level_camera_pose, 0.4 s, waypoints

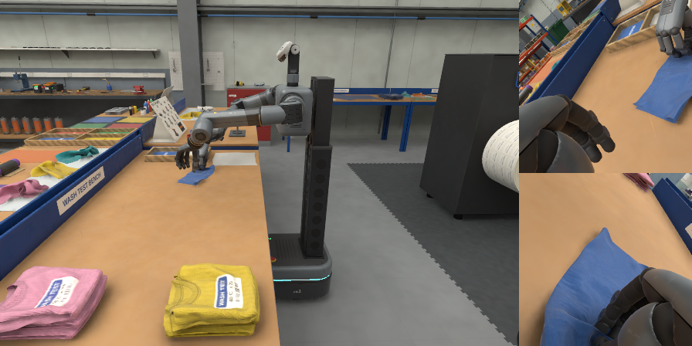R -310 591 1671, 0 100 0, -34 0 -94, 0, tips 18 43 120, 24 57 123, 6 60 123, -14 58 121. L -300 461 1314, -7 100 6, 74 9 -67, 36, tips 17 -21 123, 26 -73 125, 6 -73 124, -15 -73 121. Base. Camera 606, 0 35 94, 100 -1 0
R423648668500600500466500406000t500500500i500500500m500500500r500500500 L425615579493600506574509433036t500500500i500500500m500500500r500500500 B500500500

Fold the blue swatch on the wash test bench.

R422649667500600501466501406000t502521491i499485494m500492498r500497500 L425616579493600506574509433036
